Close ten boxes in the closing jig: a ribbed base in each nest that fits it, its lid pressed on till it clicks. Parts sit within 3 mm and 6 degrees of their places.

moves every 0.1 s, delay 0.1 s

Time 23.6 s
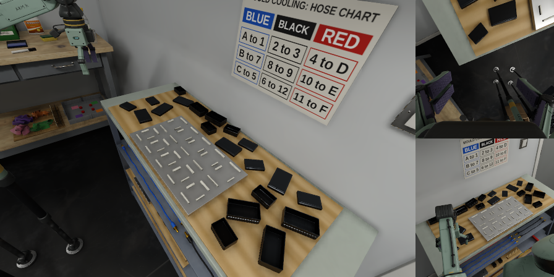C541 R393582445500600500526500403120e315554415

hold
Re501506504
Re503515509
Re506521513
Re505517510
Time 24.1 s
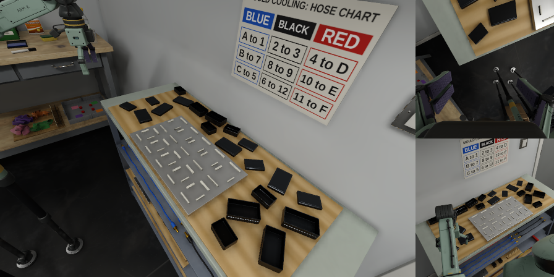C541 R393581444500600500526500403120e315557417

hold
hold
hold
B502498502
B506493507
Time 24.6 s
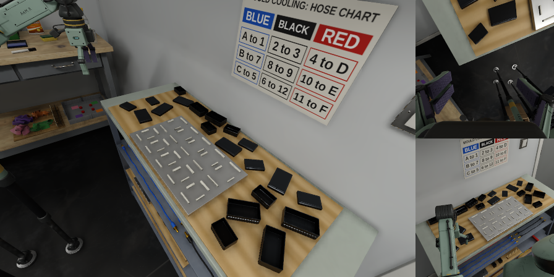C541 R393581444500600500526500403120e317561419

B513487513
B519481519
B525475524
B530471529
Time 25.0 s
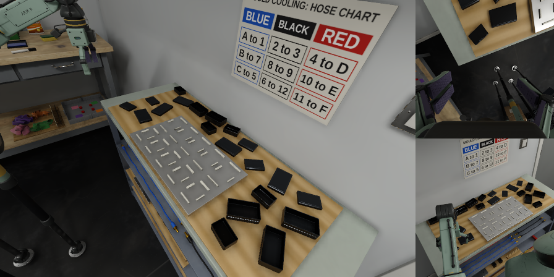C541 R395582444500600500530500405120e321561415

B534467533
B538463537
B540461539
B541460540
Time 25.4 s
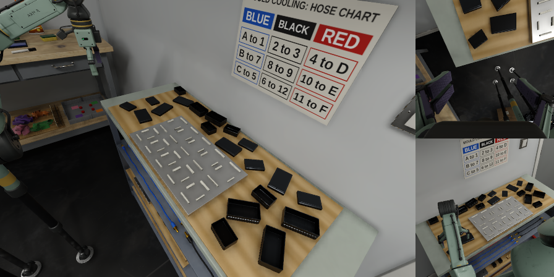C541 R401582443500600500538500408120e328561408

B542459542
B542460541
B542461540
B539463538
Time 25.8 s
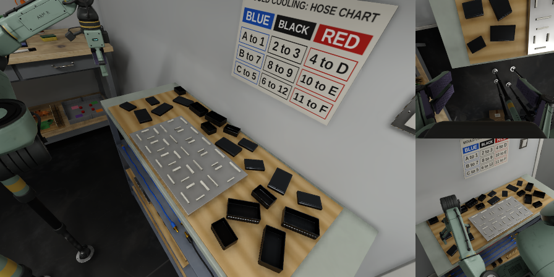C541 R408581443500600500549500413120e340561399

B534466534
B530471530
B525475525
B521480521
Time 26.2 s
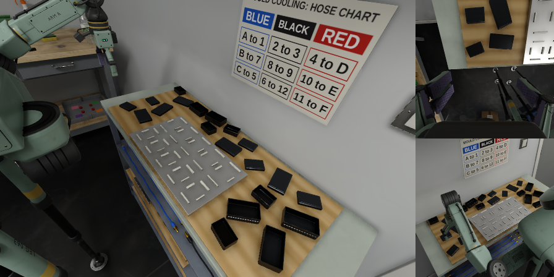C541 R415581443500600500558500418120e351561393

B514486514
B508492508
hold
hold
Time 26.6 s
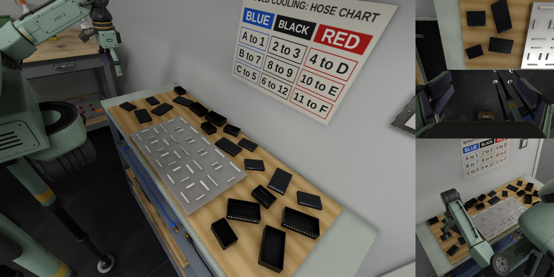C541 R417582444500600500561500421120e356561391

R506504507500496500460e504492500
R514510515500491500460e510484503
R523515525500483500460e517486512
R529519531500477500460e523493521
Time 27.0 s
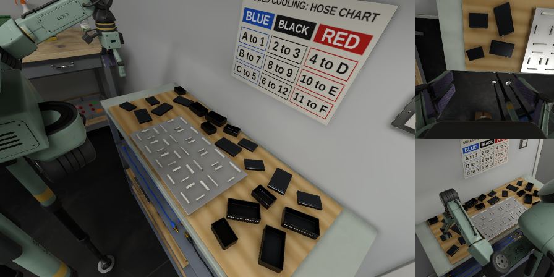C541 R420584447500600500566500425113e358558391

R532522535500473500460e527498526
R533523536501473500460e529500526
R533523537501472500467e530507528
R533523537501472499500e532511529
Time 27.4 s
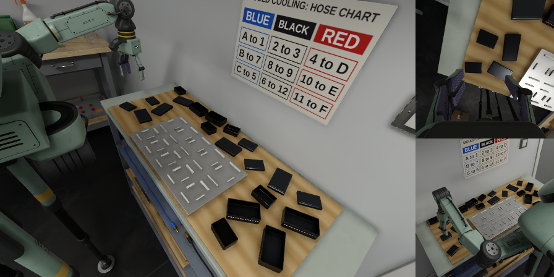C541 R433592460499600499589500454078e370556401

R533523536501472500500
R533522535501473500500
R533522535501473500500
R533523536501472500500e540510520
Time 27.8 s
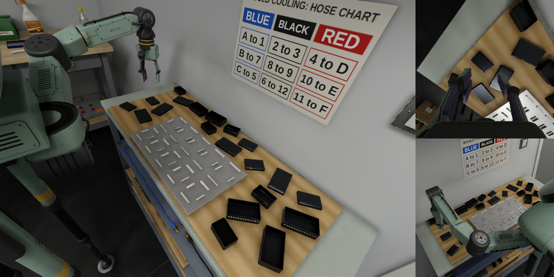C541 R447602475500600499600500493054e386560413

R533523536502472500500e543508518
R533522536502473500500
R533518537501473500500
R534513537501473500500
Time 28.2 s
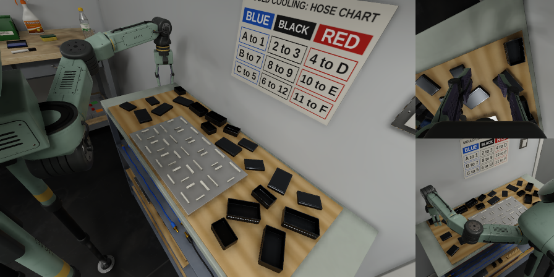C541 R461611490500600499595501532054e405564421

R529510530501480500500
R521509523502489500500
R515509517502494500500
R509508510501496500500
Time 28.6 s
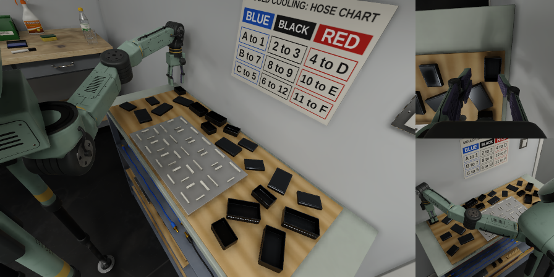C541 R473616503500600499582500558054e433571424

R504506504
R500504502
hold
hold
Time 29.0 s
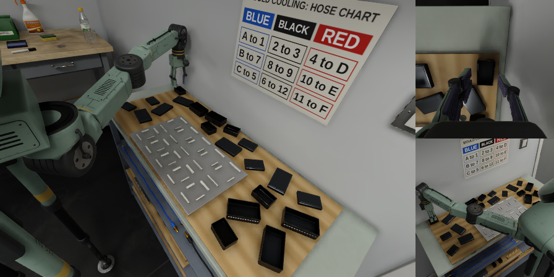C541 R475618505500600499579500561054e442573423

R501500500
hold
hold
R502506499500503500500
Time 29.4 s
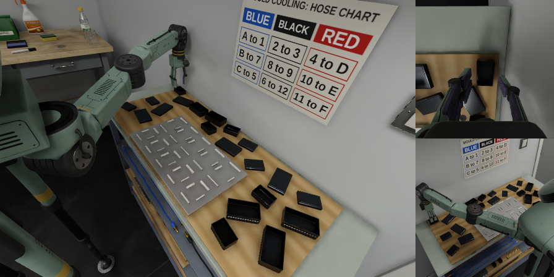C541 R475618505500600500579500561054e442573423

R504512498500505500500
R503515499
R501514500500501500500
R500513500
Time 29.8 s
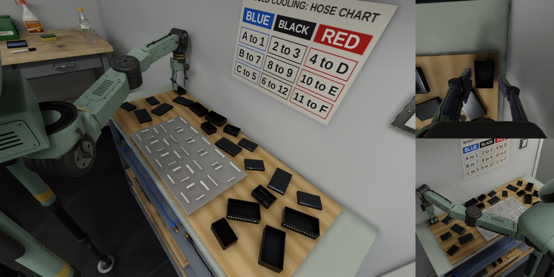C541 R476623505500600500582500557054e438575424

R500509500
R500505500
hold
hold
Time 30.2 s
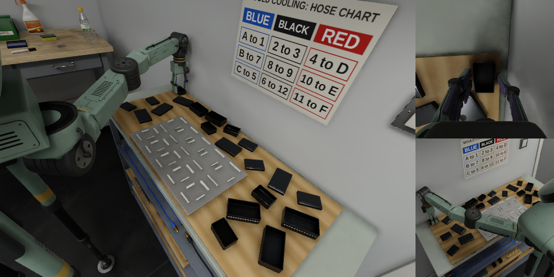C541 R476626505500600500582500557054e436576424

hold
R500500500500500500479
hold
hold
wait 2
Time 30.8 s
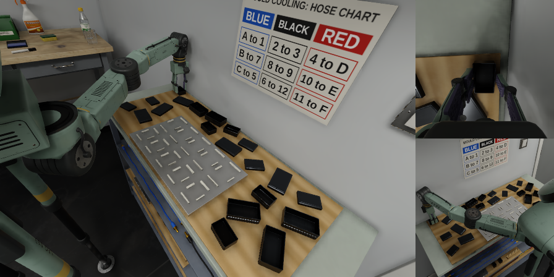C541 R476627505500600500582500557043e436577425

hold
hold
hold
hold
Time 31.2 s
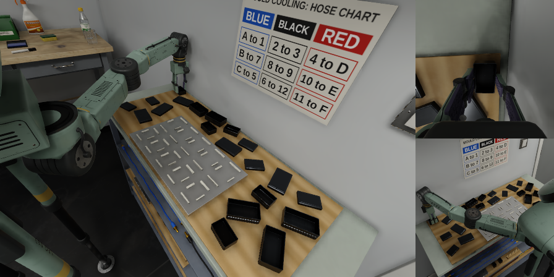C541 R476627505500600500582500557042e436577425

hold
R500489500
R500478498500502500500
R498469488500508500500e482479498
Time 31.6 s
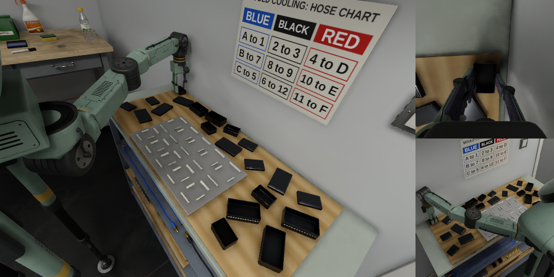C541 R476625505500600500582500557042e437576424

R495467477500514500500
R492476466500518500500
R492488458499519500500
R491496452499521500500
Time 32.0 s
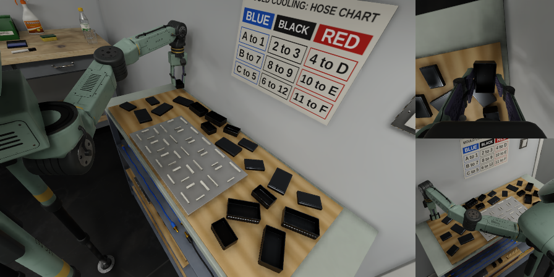C541 R475613496500600501591500542042e423567424

R490498449498522500500e451491489
R489499447498523500500e454493487
R490500448498522500500e460495486
R490501447498523500500e463497486
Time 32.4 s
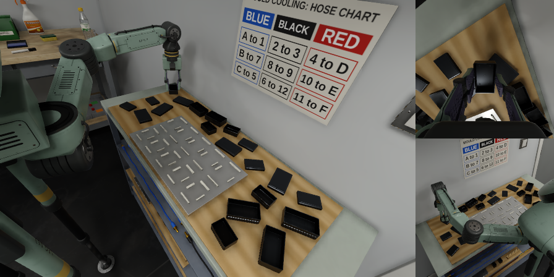C541 R470612475500600501599500512042e400563419

R490500448498523500500e467499486
R491500448499522500500e470500486
R491501448499522500500e472502486
R490500448498523500500e474502486
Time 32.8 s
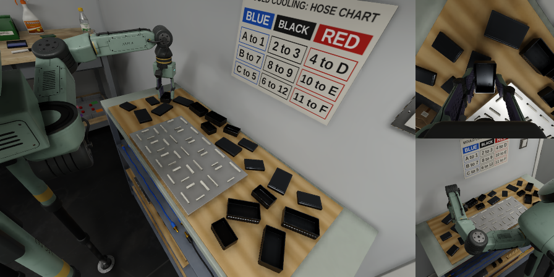C541 R465612453500600501598500479042e385562413

R490500448498523500500
R490500448499522500500
R491500448499522500500
R490501447499523500500e482505488
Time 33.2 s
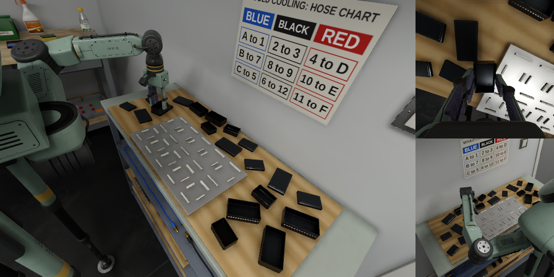C541 R461612432500600501586500449042e374563408

R490501448499523501500e483504489
R491504452499518500500e487506491
R493507460498511500500
R495508474498505500500
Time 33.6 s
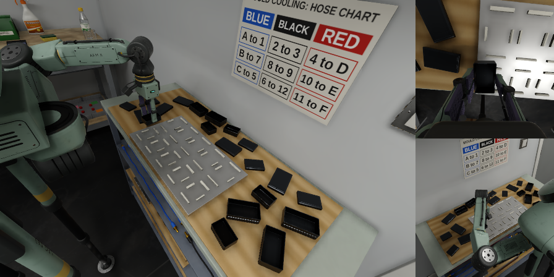C541 R456612410500600501566501425042e367565403

R498506488499502500500
R500504496
hold
R500501500
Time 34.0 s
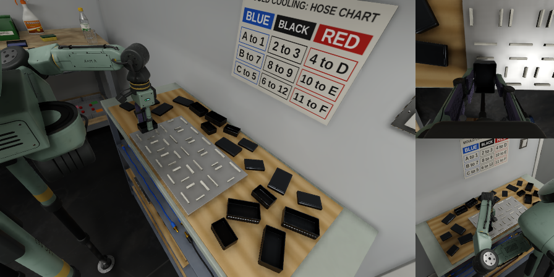C541 R454615403500600500562500422042e365567402

hold
hold
R499505499500501500500
R497510498
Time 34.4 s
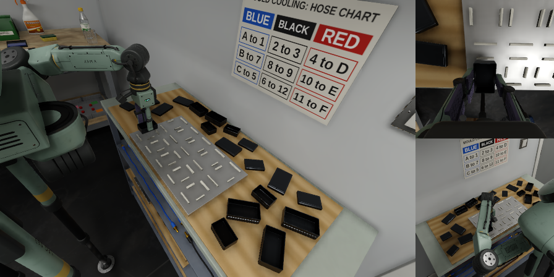C541 R454615403500600500562500422042e365567402

R498514498500501500500
R499515499
R500513500
R500512500
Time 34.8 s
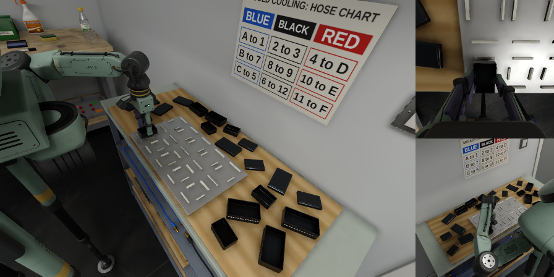C541 R454621403500600500561500421042e364570403

hold
R500502500
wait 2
R500502500500500500517
hold
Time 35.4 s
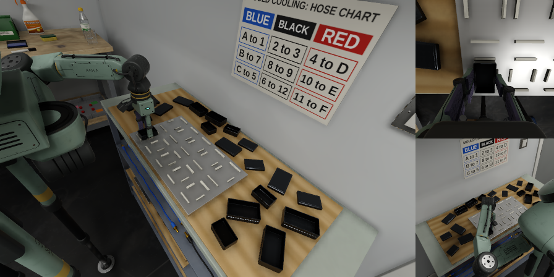C541 R454623403500600500561500421042e364572403

hold
hold
hold
hold
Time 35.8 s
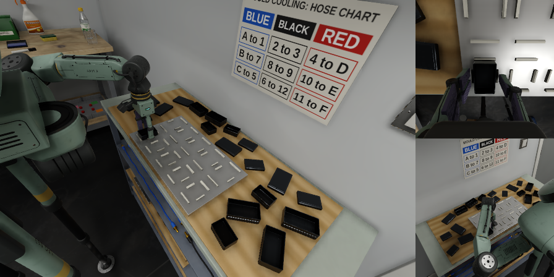C541 R454624403500600500561500421059e364572403

R500494500e500494498
R500483500e501489497
R494477509500506500500e498495496
R482479525500518500500e488498488
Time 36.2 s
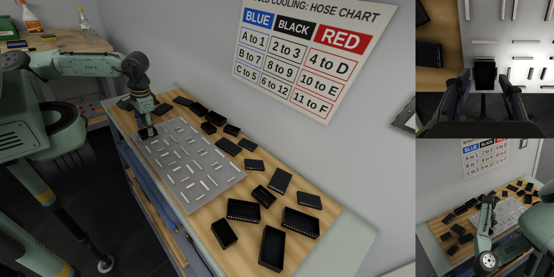C541 R454619403500600500561500421059e364570402

R473486539500527500500e483501483
R469494543500530500500e483501482
R468499545500531500500e486500484
R468500546501531501500e489493485
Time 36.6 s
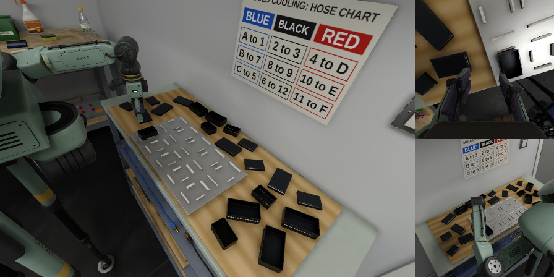C541 R443614419501600499526499404059e358570396

R467500546501531501500e493499491
R467500546501532501500e496500495
R467501547501532500500e498499497
R467501548501532500500e500503501
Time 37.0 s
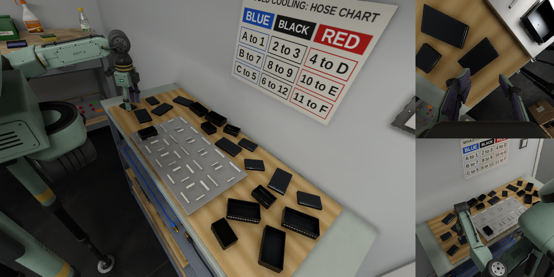C541 R429614439500600499481499402059e354570392

R470504543501528500500e502510506
R475509537501522501500e502513507
R483510525501513501500e502508505
R492509512501506501500
